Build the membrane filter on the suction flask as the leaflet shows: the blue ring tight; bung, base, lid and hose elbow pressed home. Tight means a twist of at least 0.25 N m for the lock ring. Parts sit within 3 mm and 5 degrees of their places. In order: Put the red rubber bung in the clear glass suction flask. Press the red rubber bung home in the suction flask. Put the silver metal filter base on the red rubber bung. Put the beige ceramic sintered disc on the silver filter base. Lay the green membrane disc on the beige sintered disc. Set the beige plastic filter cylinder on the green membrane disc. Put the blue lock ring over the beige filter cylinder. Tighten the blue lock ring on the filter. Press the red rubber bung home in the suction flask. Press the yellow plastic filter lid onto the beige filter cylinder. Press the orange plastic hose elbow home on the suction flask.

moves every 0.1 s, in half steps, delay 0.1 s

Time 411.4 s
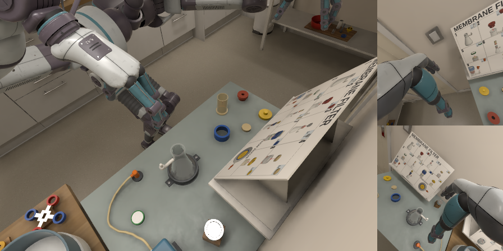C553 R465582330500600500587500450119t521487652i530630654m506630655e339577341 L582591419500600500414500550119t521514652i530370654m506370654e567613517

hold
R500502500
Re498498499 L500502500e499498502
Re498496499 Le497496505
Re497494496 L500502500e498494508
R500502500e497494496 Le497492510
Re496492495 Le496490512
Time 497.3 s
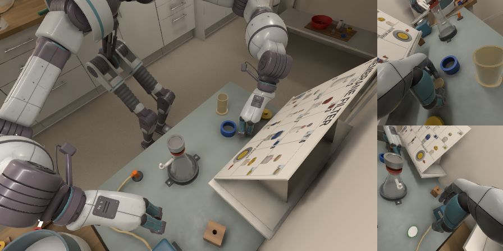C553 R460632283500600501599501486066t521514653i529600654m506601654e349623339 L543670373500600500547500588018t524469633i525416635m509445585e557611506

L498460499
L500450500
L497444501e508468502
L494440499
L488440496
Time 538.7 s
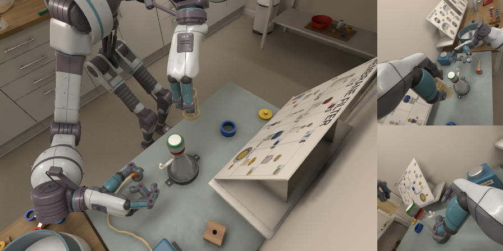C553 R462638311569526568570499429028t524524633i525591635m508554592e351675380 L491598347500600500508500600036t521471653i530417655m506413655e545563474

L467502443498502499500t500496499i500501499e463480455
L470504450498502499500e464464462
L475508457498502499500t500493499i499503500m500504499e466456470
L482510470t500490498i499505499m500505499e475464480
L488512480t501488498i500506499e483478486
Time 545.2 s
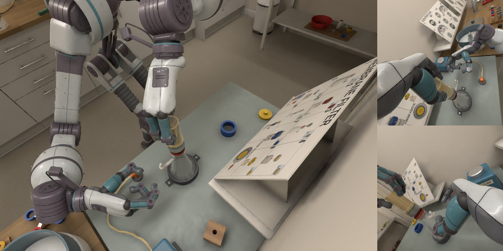C553 R462638311569526568570499429028t524524633i525591635m508554592e351675380 L479605331503600498510501599042t521474653i530413654m506411655e534555461

Lt500509500i500489500m500490500
Li500493500
Li500496500
hold
hold
hold
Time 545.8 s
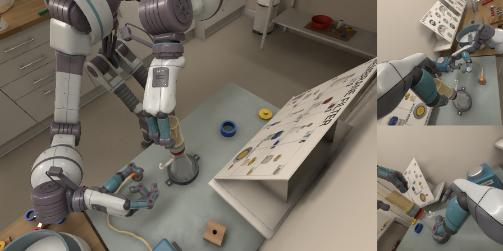C553 R462638311569526568570499429028t524524633i525591635m508554592e351675380 L479605331503600498510501599067t521486653i530399654m506398655e534555461

hold
L502488501t500502500i500498500m500498500
R501500503 L502474501t500505500i500494500m500495500
R503500504 L500454500t500506500i500493500m500494500
R504502505 L501446503
R506502506 L513440514e501470514
R506504506 L530446528
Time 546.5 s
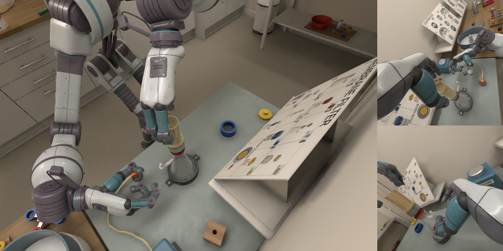C553 R462639312569526568570499429028t524524633i525591635m508554592e352676380 L480598332503600498510501599078t521491653i530392654m506393655e533552461

R507504508 L550464543502500501500
R509502509 L560486553e541500554
R510504507 L565504556
R508504507 L564510555
R508506507 L565510551e542514561
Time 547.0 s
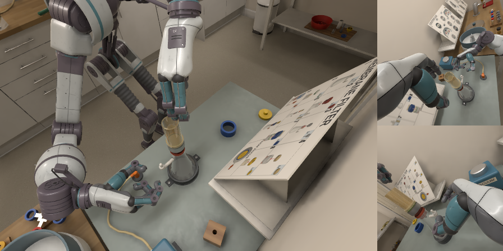C553 R464639314569526568570499429028t524524633i525591635m508554592e352676381 L491590342503600498510501599079t521492653i530392654m506392655e540549472

R507504508 L567506552
R507502508 L566508554502502501500
R507504508 L564518555e535520562
R510502507 L557532549
R508502507 L548546542
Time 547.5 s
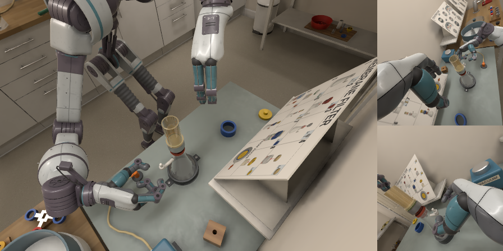C553 R466641316569526568570499429028t524524633i525591635m508554592e352678382 L509594357502600499511501599079t521492653i530392654m506392655e552555491

R508500507 L534564530502500501500
R506502506 L526576523e521540529
R508504507 L522584519
R508502507 L522582519
R508506507 L521584520e514544524
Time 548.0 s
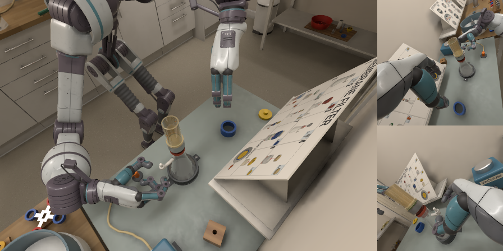C553 R468641317569526568570499429028t524524633i525591635m508554592e353678383 L517611364502600499511500599079t521492653i530392654m506392655e557566499

R508502507 L520578518501500503500
R507504508 L519576519
R507504508 L522576519e510540524
R507506508 L522578519
R507504508 L519582515
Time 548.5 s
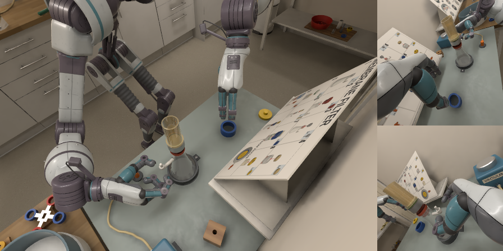C553 R470642319569526568570499429028t524524633i525591635m508554592e353679384 L522631369501600500511500599079t521492653i530392654m506392655e560576504

R507504508 L510584510e505544512
R508502507 L503582506
R506502506 L499572502500500500500
R504502505 L500564500
L501550498e497524496
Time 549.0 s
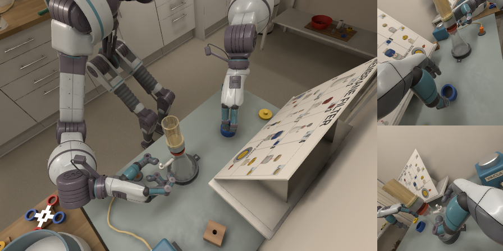C553 R472643321569526568570499429028t524524633i525591635m508554592e354680385 L524649371500600500511500599080t521492653i530392654m506392655e560585506

R504502502 L502538501
L502518501
hold
hold
L500500500
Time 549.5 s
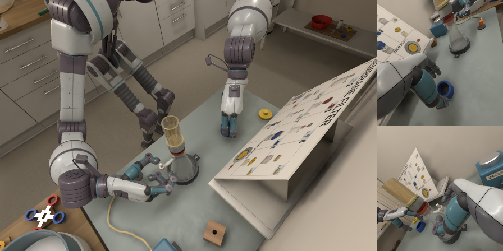C553 R472643321569526568570499429028t524524633i525591635m508554592e354680385 L524657371500600500511500599080t521492653i530392654m506392655e560589505

hold
L500502500
L500504500
L500510500
L500516500
L500520500
L498522499
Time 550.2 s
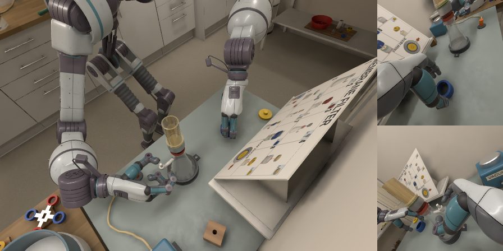C553 R472643321569526568570499429028t524524633i525591635m508554592e354680385 L524659371500600500511500599080t521492653i530392654m506392655e560591505

L498522499
L499520497
L499516497
L500510500
L500506500
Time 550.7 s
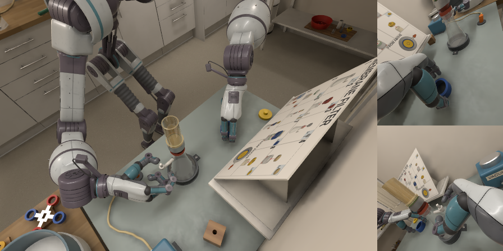C553 R472643321569526568570499429028t524524633i525591635m508554592e354680385 L524664370500600500511500599080t521492653i530392654m506392655e559593505

L502502501
L500502500
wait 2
Lt500496500i500504500m500504500
Lt500492500i500508500m500507500
Lt500489500i500510500m500510500
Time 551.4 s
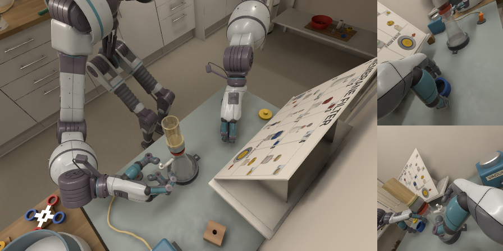C553 R472643321569526568570499429028t524524633i525591635m508554592e354680385 L524665370500600500511500599078t521491653i530393654m506393655e559594505

Lt500489500i500510500m500510500
Lt500501500i500501500m500501500
Lt501497500i500503500m500502500
Lt501490499i500507500m500504499
Lt501482497i500512498m500507498
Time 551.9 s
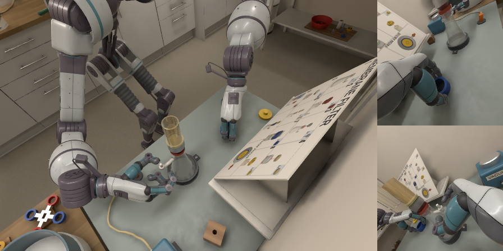C553 R472643321569526568570499429028t524524633i525591635m508554592e354680385 L524665370500600500511500599059t521482653i530403654m506402655e559594505

Lt501484497i500511498m500507498
Lt501483497i500512498m500508498
hold
Lm501507499
hold
hold
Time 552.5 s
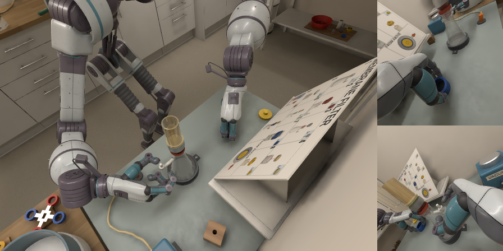C553 R472643321569526568570499429028t524524633i525591635m508554592e354680385 L524665370500600500511500599052t522478653i530407654m506406654e559594505

hold
hold
R500498500 L500488500e501486498
L500476500
L501458498
R499500502 L500448500
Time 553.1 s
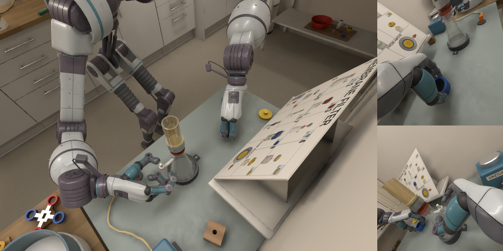C553 R472643321569526568570499429028t524524633i525591635m508554592e354680385 L524662370501600500511500599052t522478653i531407654m506405654e560592505

L503432499
R500500500 L503426499e502456501
L499420497
R500498500 L496418495
L494416494e498454495
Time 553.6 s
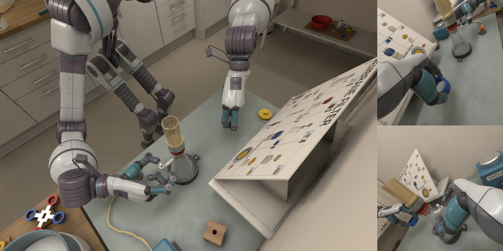C553 R472643321569526568570499429028t524524633i525591635m508554592e354679385 L524644370501600500511500599052t522478653i531407654m506405654e560581505

L493414492
L486414488
L480420487e492456482
R500500500 L476422480
L477424479
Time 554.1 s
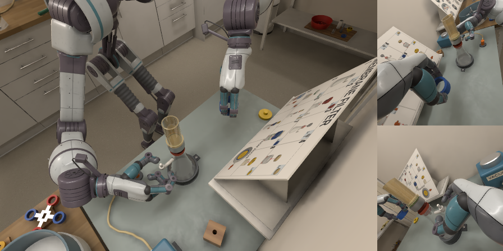C553 R472642322569526568570499429028t524524633i525591635m508554592e354679385 L521625368500600500511500599052t522478653i531407654m506405654e559572503

R502500501 L476426478e486456472
R500498500 L478424481
L477424479
L476422478
L472424471e478456465
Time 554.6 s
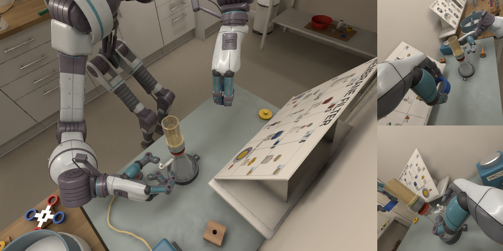C553 R472642322569526568570499429028t524524633i525591635m508554592e354680385 L516606363500600500511500599052t522478653i531407654m506406654e556562496

L465432468
R498500499 L456442463
L448458463e470468454
L441470457
L438482451
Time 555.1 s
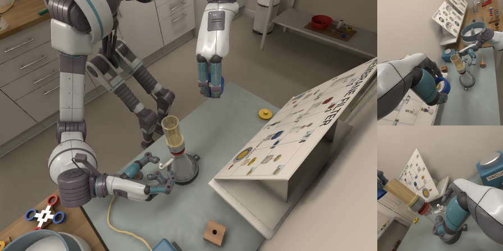C553 R472642322569526568570499429028t524524633i525591635m508554592e354679385 L506591355500600500511500599052t522478653i531407654m506406654e549552486

L436490445e461484438
L436496445
R500500500 L437502448
L438508451e461496445
L445514454
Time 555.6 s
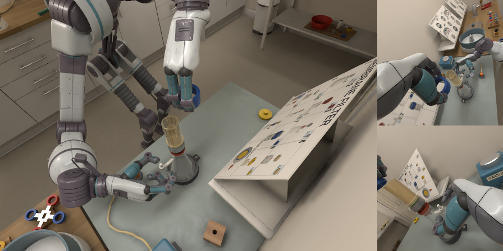C553 R472642322569526568570499429028t524524633i525591635m508554592e354679385 L489588340500600501511499599052t522478653i531407654m506406654e538549468

L456516460
R500502500 L469522469
L481516476
L491510488
hold
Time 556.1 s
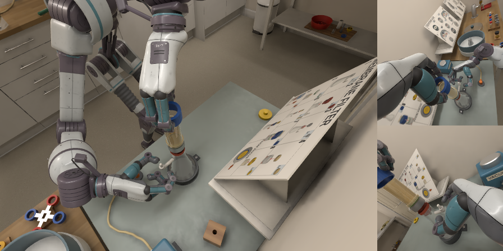C553 R472642322569526568570499429028t524524633i525591635m508554592e354679385 L480592332500600500511500599052t522478653i531407654m506406654e532550461

hold
hold
hold
L501502498
L503506499e499496502
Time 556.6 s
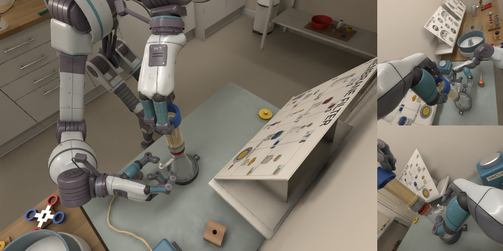C553 R472642322569526568570499429028t524524633i525591635m508554592e354679385 L480593332500600500511500599052t522478653i531407654m506406654e532550461

L503508499
L500508500
L497506501
L499510502
L502512501
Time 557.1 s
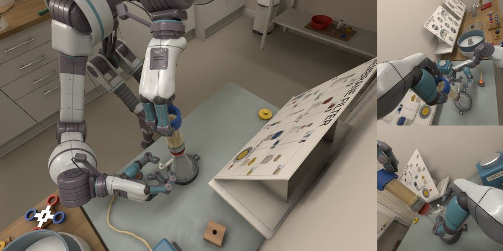C553 R472642322569526568570499429028t524524633i525591635m508554592e354680385 L480595332500600500511500599052t522478653i531407654m506406654e532550461

L502510501
L500510500
L500510500
L500510500
L501510498
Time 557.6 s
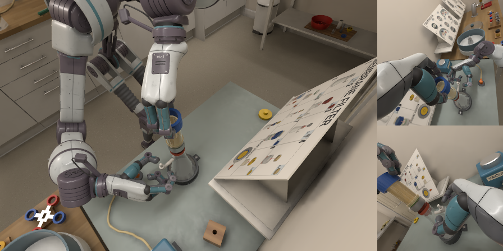C553 R472642322569526568570499429028t524524633i525591635m508554592e354680385 L480597332500600500511500599052t522478653i531407654m506406654e533552461

L501510498
L499510497
L498508499
L499508502
L499508502
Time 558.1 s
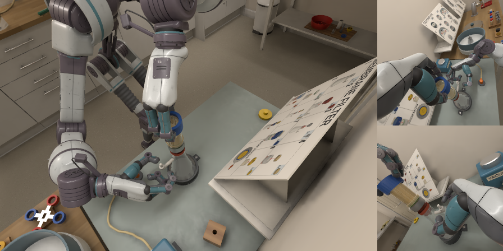C553 R472642322569526568570499429028t524524633i525591635m508554592e354680385 L480599331500600500511500599052t522478653i531407654m506406654e533553461

hold
hold
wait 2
L500502500
L500506500
L503510499
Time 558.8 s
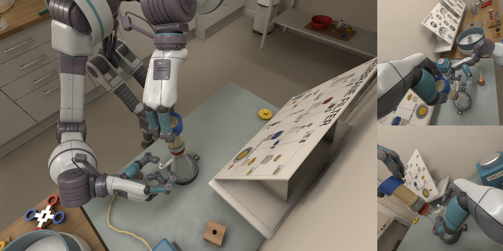C553 R472642322569526568570499429028t524524633i525591635m508554592e354680385 L480600332500600500511500599052t522478653i531407654m506406654e533554461

L503510499
L503508499t502483498i499511499
L501508498
L499508497
L498508499
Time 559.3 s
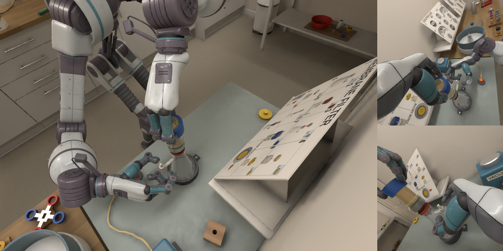C553 R472642322569526568570499429028t524524633i525591635m508554592e354680385 L481603331500600500511500599052t522478653i530407655m506406654e534555461

L500508500
L500508500t501485497i499510498m500506499e500498500
L500510500m500505499
L498508499
L500512500
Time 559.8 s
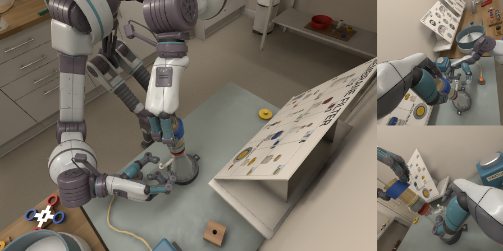C553 R472642322569526568570499429028t524524633i525591635m508554592e354679385 L481604331500600500511500599052t522478653i530407655m506406654e534555460

L500508500t501483497i499511498m501506499
L500510500
L501508503t501482497
L501508503
L502508501
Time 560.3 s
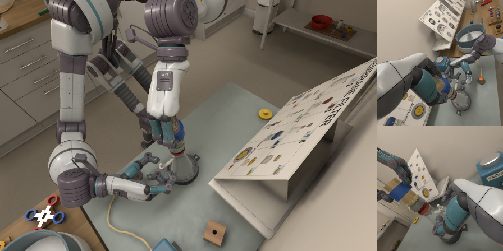C553 R472642322569526568570499429028t524524633i525591635m508554592e354679385 L481607331500600500511500599052t522478653i529407655m506406655e534557460

L500510500
L498510499
L498508499
L498508499
L499508502
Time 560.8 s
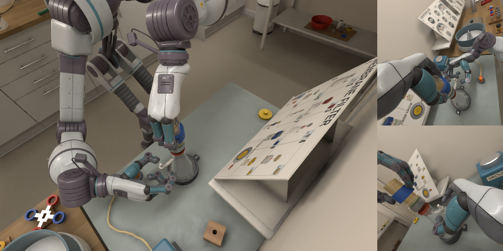C553 R472642322569526568570499429028t524524633i525591635m508554592e354679385 L481609331500600500511500599052t522478653i529407655m506406655e534558460

L499510502t500483497i500511498
L502508501
L502508501
L500508500
L497510501e498496499
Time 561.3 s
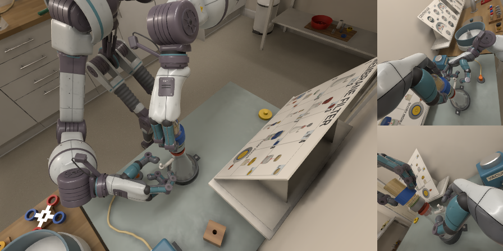C553 R472642322569526568570499429028t524524633i525591635m508554592e354679385 L481611331500600500511500599052t522478653i530407654m506406655e535559460

L498506499
hold
hold
hold
hold
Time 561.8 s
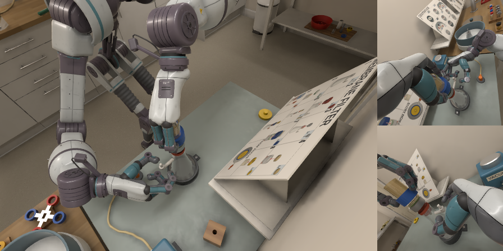C553 R472642322569526568570499429028t524524633i525591635m508554592e354680385 L480613331500600500511500599052t522478653i530407654m506406655e534559460

L500502500
L500504500
L500506500
L500508500
L500508500
L500506500
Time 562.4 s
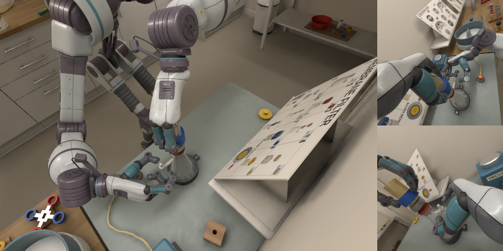C553 R472642322569526568570499429028t524524633i525591635m508554592e354680385 L480614331500600500511500599052t522478653i530407654m506406655e535560460

L500504500
L500504500
L500506500
L500506500
L500506500
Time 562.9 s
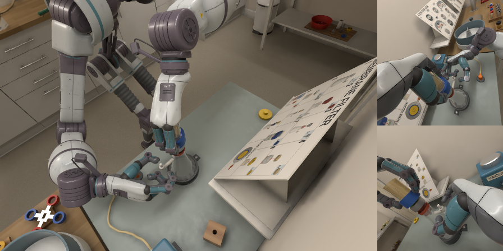C553 R472642322569526568570499429028t524524633i525591635m508554592e354680385 L480616331500600500511500599052t522478653i530407654m506406655e535561460

L500506500
L501506498
L501506498
L501506498
L502506501
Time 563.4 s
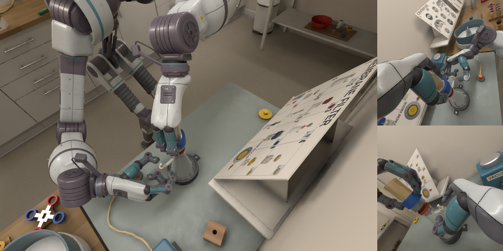C553 R472642322569526568570499429028t524524633i525591635m508554592e354680385 L480617331500600500511500599052t522478653i530407654m506406655e535561460

L500508500
L500510500
L500508500
L500500500
hold
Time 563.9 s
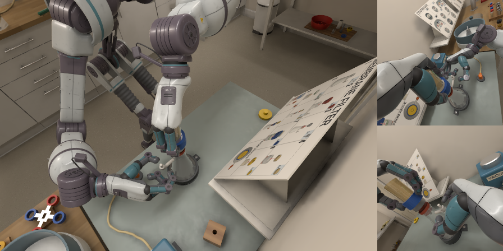C553 R472642322569526568570499429028t524524633i525591635m508554592e354680385 L481618331501600500511500599052t522479653i530407654m506406655e535562460

hold
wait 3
Rt500504500i500497500
Rt501507500i501494500
Rt500510500i501491501
Rt500510500i501490501
